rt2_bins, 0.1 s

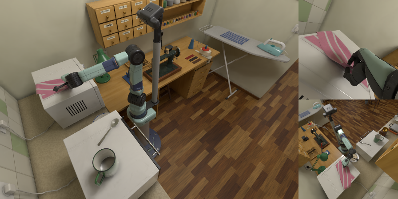R 405 -264 27, 6 -34 -94, 13 -93 34, 0, tips 18 35 107, 20 48 107, 6 45 63, -10 43 56, -22 42 51. Camera 391 637 711, -40 -51 -77, -79 62 0

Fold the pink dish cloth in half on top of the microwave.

0 120 126 128 128 128 140 255 128 128 128 128 128 128 128 128 128 128 128 128 128 128 128
